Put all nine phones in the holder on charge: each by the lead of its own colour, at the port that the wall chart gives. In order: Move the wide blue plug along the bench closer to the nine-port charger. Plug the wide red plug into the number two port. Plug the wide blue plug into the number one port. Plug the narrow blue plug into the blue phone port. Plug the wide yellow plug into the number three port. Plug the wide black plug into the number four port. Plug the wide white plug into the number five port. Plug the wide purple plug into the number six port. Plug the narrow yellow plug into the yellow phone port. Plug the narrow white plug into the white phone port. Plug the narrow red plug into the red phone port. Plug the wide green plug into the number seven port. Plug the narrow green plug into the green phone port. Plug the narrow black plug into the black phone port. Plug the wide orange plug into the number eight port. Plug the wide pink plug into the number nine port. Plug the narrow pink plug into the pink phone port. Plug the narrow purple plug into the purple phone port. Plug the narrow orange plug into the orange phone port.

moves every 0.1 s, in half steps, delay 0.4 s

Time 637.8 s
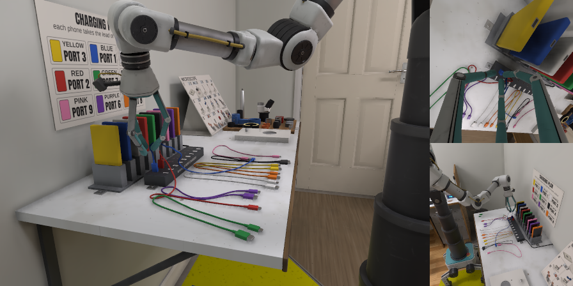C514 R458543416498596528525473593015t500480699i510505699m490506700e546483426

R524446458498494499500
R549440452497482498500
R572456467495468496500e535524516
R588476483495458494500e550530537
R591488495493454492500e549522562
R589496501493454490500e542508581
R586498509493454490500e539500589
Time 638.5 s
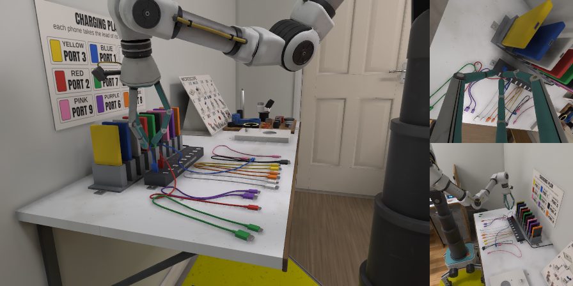C514 R464534409496596527516474595015t500480699i510505699m490506700e550486425

R584504518493454490500e542498584
R581508528492454491500e550500577
R576514539492454491500
R572518551492454491500
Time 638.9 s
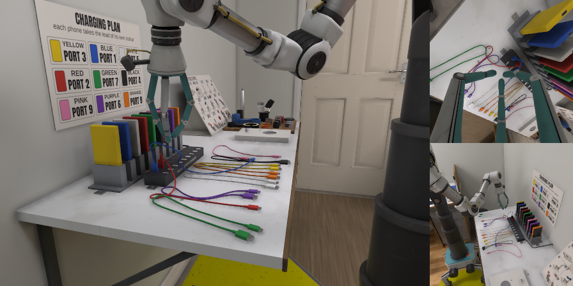C514 R479532408493597522488478597015t500480699i509505699m491506700e559489438

R566522562492454491500
R566524569493454492500
R563526572493454492500
R565528573493454492500e563462589
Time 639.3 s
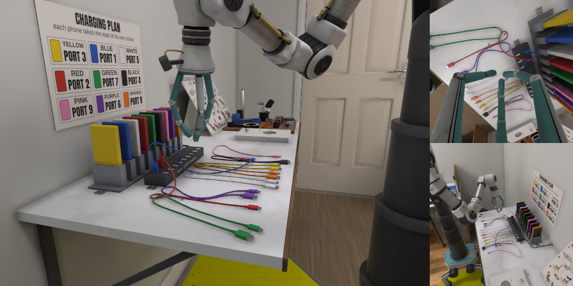C514 R492534413493599515461483591015t500480699i510505699m490506700e570489453

R563528572492454491500
R563528572492454491500
R563526572493452492500
R563528572493454492500
